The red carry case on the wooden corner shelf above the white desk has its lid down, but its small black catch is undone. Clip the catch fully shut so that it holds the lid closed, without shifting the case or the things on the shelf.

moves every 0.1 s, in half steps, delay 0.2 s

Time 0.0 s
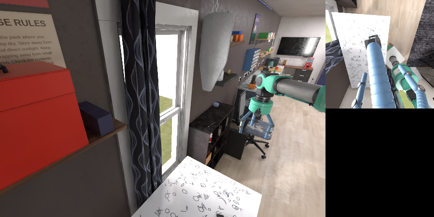C526 R627626430499600500600501510128e621548302

hold
R500496500
R500488500e500488500
R500476500e500474500
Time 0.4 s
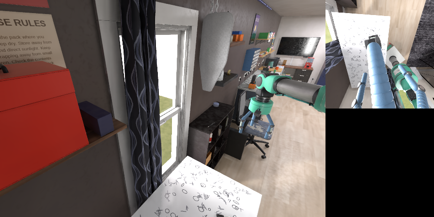C526 R627626430499600500600501510128e621548302

R500462500e500462500
R500454500e500458500
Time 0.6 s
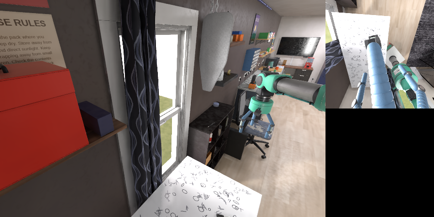C526 R627624430499600500600501510128e621547302

R500446500e500456500
R501448498e500456500
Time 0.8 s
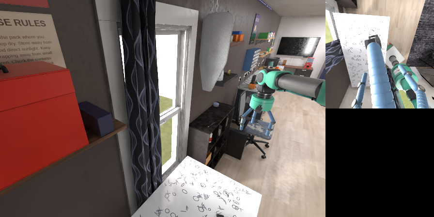C526 R627620430499600500600501510128e621543302

R501454498e500458500
R500458500e500460500
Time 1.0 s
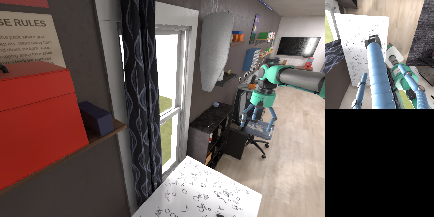C526 R627614430499600500600501510128e621538302

R500460500e500460500
R500460500e500458500
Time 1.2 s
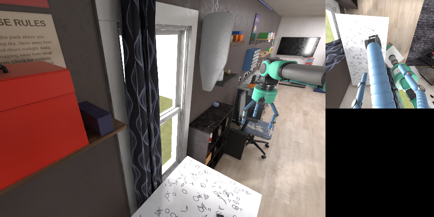C526 R627609430499600500600501510128e621534302

R500458500e500458500
R500460500e500458500
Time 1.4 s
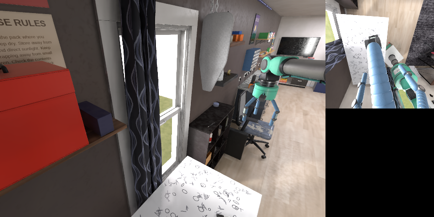C526 R627605430499600500600501510128e621529302

R500460500e500458500
R500456500e500458500
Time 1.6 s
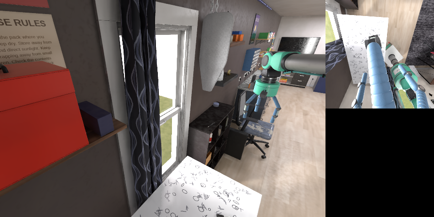C526 R627600430499600500600501510128e621525302

R500456500e500458500
R500458500e500458500
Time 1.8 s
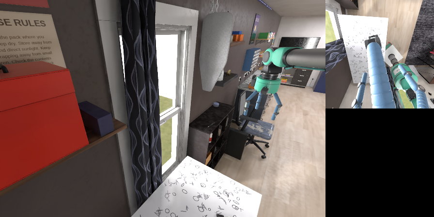C526 R627596430499600500600501510128e621520302

R500458500e500458500
R500458500e500458500
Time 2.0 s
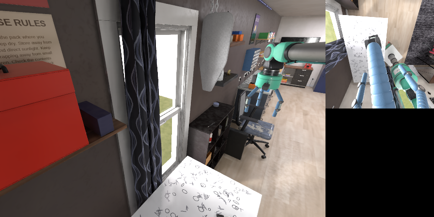C526 R627591430499600500600501510128e621516302

R501460498e500458500
R501468498e500458500
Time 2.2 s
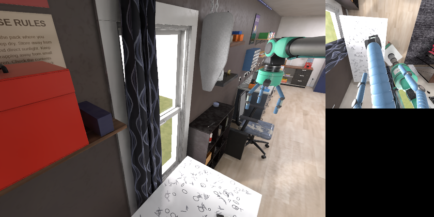C526 R627587430499600500600501510128e621511302

R500478500e500468500
Re500484500
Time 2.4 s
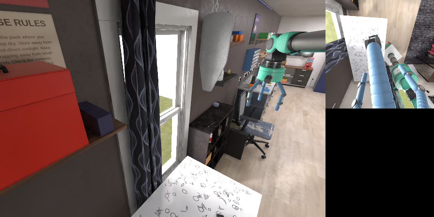C526 R627583430499600500600501510128e621507302

hold
R500498500
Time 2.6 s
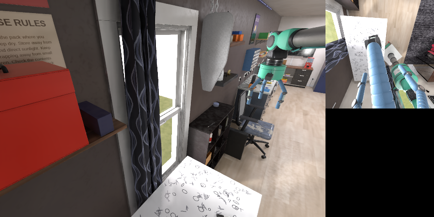C526 R627581430499600500600501510128e621503302

hold
hold
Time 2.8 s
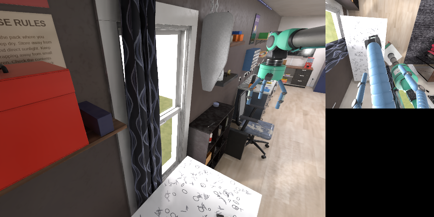C526 R627581430499600500600501510128e621502302

R488494498499500502460
R473490494500498504460
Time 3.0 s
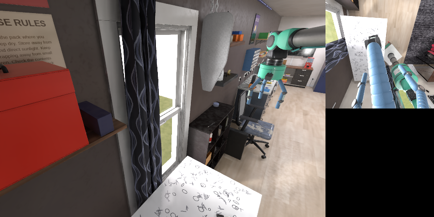C526 R627581430499600500600501510128e621503302

R449484493500496509460
R431480489499496513500
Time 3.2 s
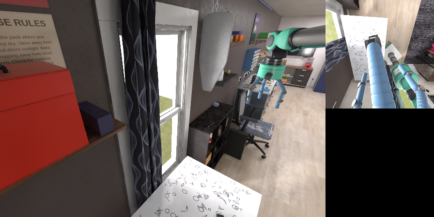C526 R625581429498600500599502510128e621503302

R413478488498496517460
R400474486498496520460
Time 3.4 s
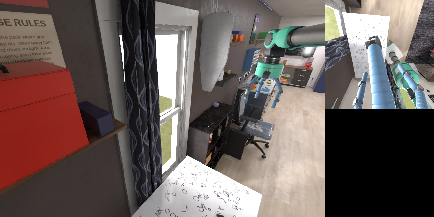C526 R619579428495600500599505512115e620502301

R394470485497494521460
R393468482497494521460
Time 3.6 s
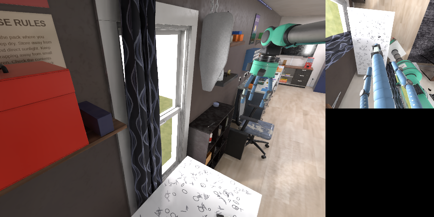C526 R609576427489599499599511513080e619502301

R394470485499494522460
R393470482498494524468
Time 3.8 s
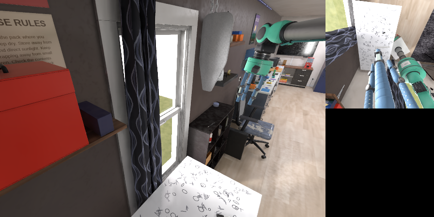C526 R598573425482598498597518515037e617501300

R392472481496494523500
R393474482497494521500
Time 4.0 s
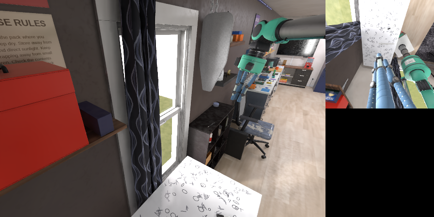C526 R587570424475597497595525517008e615501299

R392476481499494522500
R393474479498494524500
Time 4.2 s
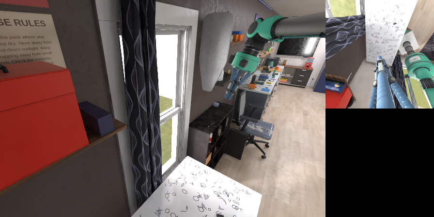C526 R575567422468595495593532519002e613501298

R394474480498494524500
R394478485496494523500
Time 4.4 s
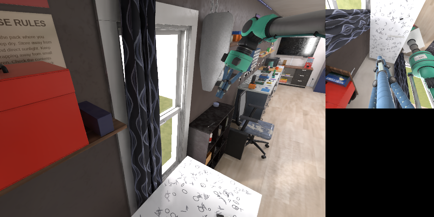C526 R564565420461592494590539521002e611501298

R390478485496494523500
R389478486499494522500
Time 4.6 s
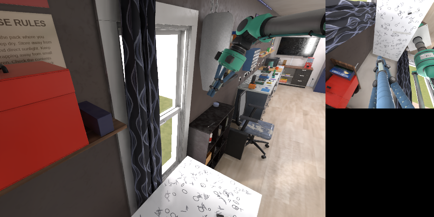C526 R553562418454589493586546522002e610501298

R390480487499496522500
R391482486498496524500
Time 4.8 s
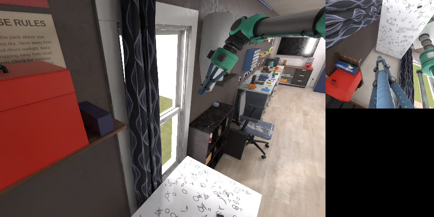C526 R541560416448585491582553524002e607501299

R391484486498494524500
R392484484499494522500
